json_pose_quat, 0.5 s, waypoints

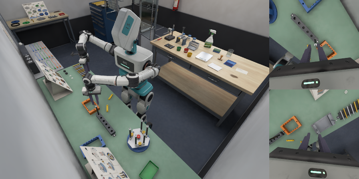R 355 -295 1111, 0 0 -100, -77 -64 0, 37. L 525 19 1055, 0 0 -100, 72 -69 0, 28. Base. Camera 863 730 1935, -53 -46 -71, -65 76 0
{"right": {"position": [0.355, -0.295, 1.111], "rotation": [0.001, -0.905, 0.426, -0.001], "gripper": 0.037}, "left": {"position": [0.525, 0.019, 1.055], "rotation": [0.000, 0.920, 0.392, 0.001], "gripper": 0.028}, "base": [0.000, 0.000, 0.000]}

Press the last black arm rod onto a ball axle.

{"right": {"rotation": [0.001, -0.905, 0.426, 0.000]}, "left": {"position": [0.525, 0.009, 1.045], "rotation": [0.000, 0.923, 0.385, 0.001]}}
